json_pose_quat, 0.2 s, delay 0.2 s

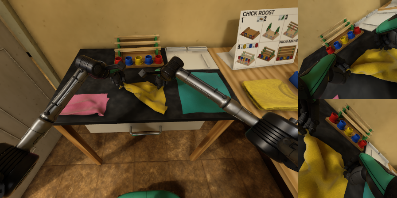R 613 -82 814, 2 0 -100, 99 10 2, 0, tips 16 42 121, 21 57 124, 5 53 124, -13 53 121, -28 55 109. L 610 98 839, 0 -20 -98, -98 18 -4, 0, tips 17 -48 120, 21 -60 126, 4 -53 124, -12 -51 122, -28 -53 109. Base. Head -3 42. Camera 141 -5 1280, 64 -4 -76, -5 -100 1
{"right": {"position": [0.613, -0.082, 0.814], "rotation": [0.011, 0.671, 0.742, 0.006], "gripper": 0.000, "thumb": [0.016, 0.042, 0.121], "index": [0.021, 0.057, 0.124], "middle": [0.005, 0.053, 0.124], "ring": [-0.013, 0.053, 0.121], "little": [-0.028, 0.055, 0.109]}, "left": {"position": [0.610, 0.098, 0.839], "rotation": [0.065, 0.636, -0.765, 0.078], "gripper": 0.000, "thumb": [0.017, -0.048, 0.120], "index": [0.021, -0.060, 0.126], "middle": [0.004, -0.053, 0.124], "ring": [-0.012, -0.051, 0.122], "little": [-0.028, -0.053, 0.109]}, "base": [0.000, 0.000, 0.000], "head": [-0.052, 0.733]}

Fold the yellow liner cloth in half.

{"right": {"position": [0.612, -0.082, 0.819], "rotation": [0.005, 0.667, 0.745, 0.007], "thumb": [0.019, 0.062, 0.112], "index": [0.020, 0.044, 0.120], "middle": [0.005, 0.045, 0.121], "ring": [-0.013, 0.050, 0.122], "little": [-0.027, 0.053, 0.109]}, "left": {"position": [0.611, 0.098, 0.845], "rotation": [0.059, 0.636, -0.766, 0.071], "thumb": [0.019, -0.065, 0.111], "index": [0.020, -0.042, 0.119], "middle": [0.005, -0.049, 0.122], "ring": [-0.012, -0.052, 0.122]}}
